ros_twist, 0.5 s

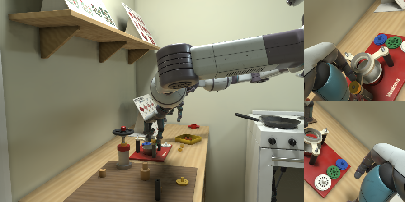R 728 -358 164, 0 0 -100, 93 38 0, 38, tips 22 18 153, 21 98 155, 8 54 93. L 737 -77 109, 0 2 -100, -94 33 1, 18, tips 21 -31 154, 22 -85 155, 9 -54 93. Base. Camera 281 1089 457, 37 -92 -12, -93 -37 -1

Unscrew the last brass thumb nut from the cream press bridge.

right_twist: {linear: {x: 0.000, y: 0.000, z: 0.000}, angular: {x: 0.00, y: 0.00, z: 0.00}}
right_gripper: {position: 0.038}
right_thumb: {thumb_x: 0.000, thumb_y: 0.000, thumb_z: 0.000}
right_index: {index_x: 0.000, index_y: 0.000, index_z: 0.000}
right_middle: {middle_x: 0.000, middle_y: 0.000, middle_z: 0.000}
left_twist: {linear: {x: 0.000, y: -0.001, z: -0.001}, angular: {x: -0.01, y: -0.01, z: -1.13}}
left_gripper: {position: 0.018}
left_thumb: {thumb_x: 0.000, thumb_y: 0.000, thumb_z: 0.000}
left_index: {index_x: 0.000, index_y: 0.000, index_z: 0.000}
left_middle: {middle_x: 0.000, middle_y: 0.000, middle_z: 0.000}
cmd_vel: {linear: {x: 0.000, y: 0.000}, angular: {z: 0.002}}
